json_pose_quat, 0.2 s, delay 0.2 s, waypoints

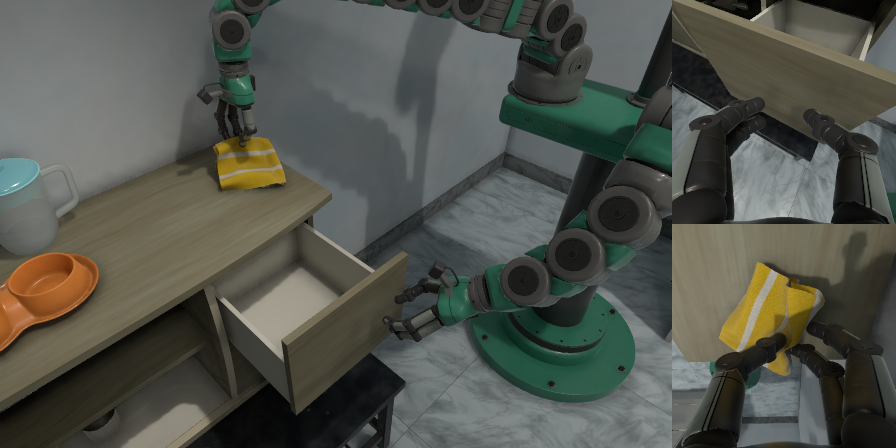R 762 -570 882, 6 0 -100, -1 -100 0, 8, tips 0 -6 144, 12 32 146, -12 7 147. L 804 -89 738, 35 -74 -57, -91 -43 0, 42, tips 0 30 146, 12 -29 147, -12 -29 146. Camera 1279 233 1407, -55 -55 -64, -70 72 -2
{"right": {"position": [0.762, -0.570, 0.882], "rotation": [0.002, 0.999, -0.004, 0.033], "gripper": 0.008, "thumb": [0.000, -0.006, 0.144], "index": [0.012, 0.032, 0.146], "middle": [-0.012, 0.007, 0.147]}, "left": {"position": [0.804, -0.089, 0.738], "rotation": [0.247, 0.749, -0.476, 0.390], "gripper": 0.042, "thumb": [0.000, 0.030, 0.146], "index": [0.012, -0.029, 0.147], "middle": [-0.012, -0.029, 0.146]}}

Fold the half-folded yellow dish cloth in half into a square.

{"right": {"position": [0.755, -0.584, 0.860], "rotation": [0.003, 1.000, -0.004, 0.029], "gripper": 0.000, "thumb": [0.000, 0.003, 0.140], "middle": [-0.012, -0.005, 0.143]}, "left": {"rotation": [0.243, 0.749, -0.477, 0.391], "thumb": [0.000, 0.031, 0.146]}}
